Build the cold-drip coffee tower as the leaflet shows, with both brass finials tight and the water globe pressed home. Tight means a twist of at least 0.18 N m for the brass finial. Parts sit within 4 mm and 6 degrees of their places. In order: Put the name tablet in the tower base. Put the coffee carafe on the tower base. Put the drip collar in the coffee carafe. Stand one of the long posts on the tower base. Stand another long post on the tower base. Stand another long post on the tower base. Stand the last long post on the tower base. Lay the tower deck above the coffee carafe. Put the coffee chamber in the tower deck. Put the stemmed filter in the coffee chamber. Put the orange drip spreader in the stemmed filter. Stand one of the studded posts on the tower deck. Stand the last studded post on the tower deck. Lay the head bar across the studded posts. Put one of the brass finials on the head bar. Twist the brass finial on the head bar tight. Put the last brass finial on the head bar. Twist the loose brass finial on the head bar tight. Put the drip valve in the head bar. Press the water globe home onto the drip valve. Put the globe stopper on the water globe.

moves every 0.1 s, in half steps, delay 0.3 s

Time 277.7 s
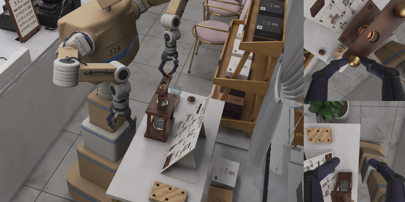C541 R480774514500600500406500533059t500461646i500537647e433686498 L537776623500600500409500457026t500521646i500479646e550670664

L498498503500474500500
L498498503500430500500e503504499
L501498503500396500500
L501498503500384500500
L498498503500384500500
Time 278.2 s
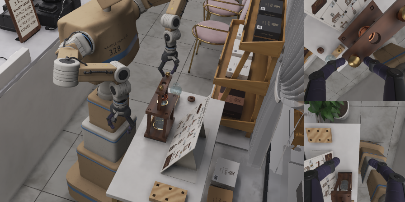C541 R480774514500600500406500533059t500461646i500537647e433686498 L537776623500600500415500447037t500527646i500474646e550670664

L498498503500382500500e506510501
L498498503500382500500
L498496503500382500500
L499498502500384500500
L499498502502382501500e506510499
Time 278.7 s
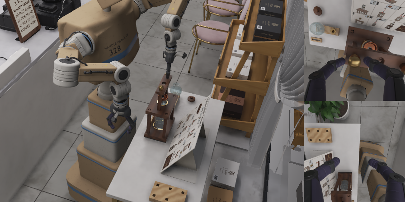C541 R480774514500600500406500533059t500461646i500537647e433686498 L537776623500600500503500400037t500527646i500474646e552673665

L498498503502382501500
L498498503500382500500
L498498503500384500500
L500498504500382500500e504512498
L499498502500380500500
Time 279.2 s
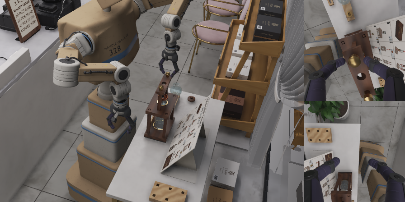C541 R480774514500600500406500533059t500461646i500537647e433686498 L537776622500600500588500453037t500527646i500474646e554676665

L499498502500382500500
L499498502500380500500
L501498503502380501500e504510500
L501498503500382500500
L500498504500382500500
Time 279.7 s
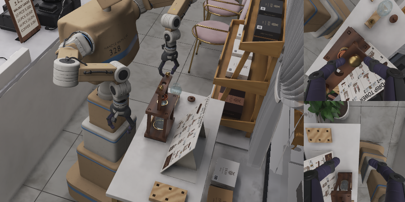C541 R480774514500600500406500533059t500461646i500537647e433686498 L537776622500600500585500553037t500527646i500474646e556679666

L498498503500382500500
L498498503500382500500e504510498
L498498503500400500500
L500498504500430500500
L500498504500460500500t500490500i500510500
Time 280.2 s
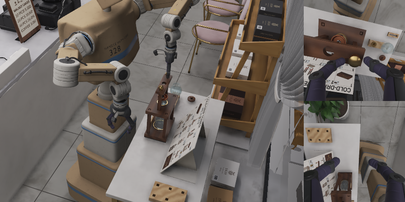C541 R480774514500600500406500533059t500461646i500537647e433686498 L537776622500600500496500600037t500527646i500474646e557682667

L498498503500482500500t500493499i500510498
L498498503t500498500i500503500
Lt500499501i500500501
Lt500488496i500516494
Lt500475490i500534484
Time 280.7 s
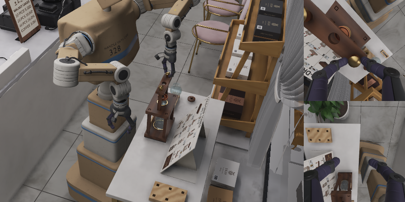C541 R480774514500600500406500533059t500461646i500537647e433686498 L537776622500600500452500588024t500521645i500480646e558683667

Lt500469483i500543473
Li500541474
L499496502500514500500t500470484i500542474
L498496503500536500500
L498496503500564500500
L498496503498594499500e496488500
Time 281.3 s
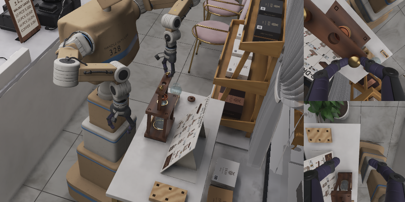C541 R480774514500600500406500533059t500461646i500537647e433686498 L537776622500600500452500588019t500518645i500482645e558683666

L498498503497612501500
L500498504500620500500
L500496504500620500500e492486497
L499496502500622500500
L498496503500622500500
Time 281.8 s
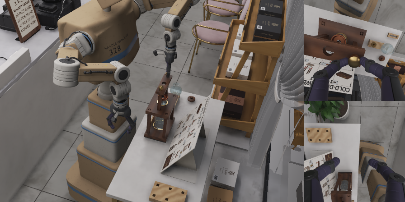C541 R480774514500600500406500533059t500461646i500537647e433686498 L537776622500600500514500599019t500518645i500482645e557682666

L498496503500622500500
L498496503498622499500e492486497
L500496504498620499500
L500496504500620500500
L500496504500622500500e492488497
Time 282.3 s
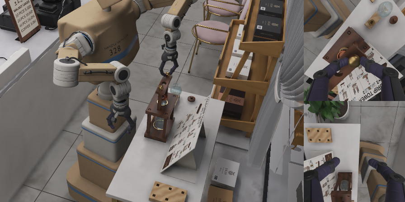C541 R480774514500600500406500533059t500461646i500537647e433686498 L537776622500600500594500535019t500517645i500482645e556679666

L499498502500620500500
L498498503500620500500
L498496503497618501500e492488497
L500496504497622501500
L500496504498622499500
